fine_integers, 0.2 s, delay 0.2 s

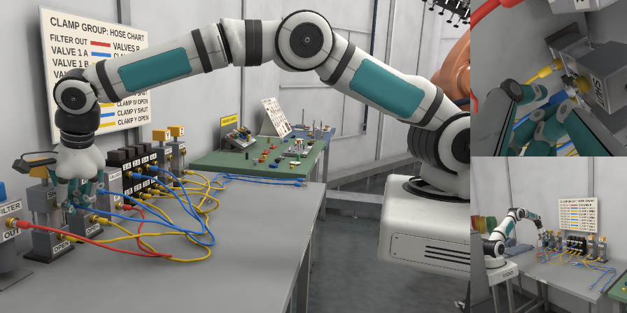R 755 301 129, 30 -14 -95, 26 -94 22, 23, tips 0 -16 146, -20 6 93, 15 22 146, -10 13 147, 12 4 124. Base. Camera 159 806 393, 40 -89 -22, -91 -41 1
75540,30120,12925,28987,4375,4098,2319,0,-1613,14618,-2006,625,9299,1518,2166,14631,-950,1313,14652,1201,376,12421,0,0,0

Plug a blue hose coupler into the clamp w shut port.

75444,29983,12921,29026,4652,4473,2312,0,-1582,14600,-2002,616,9343,1527,2177,14627,-947,1296,14653,1228,378,12398,4,0,0
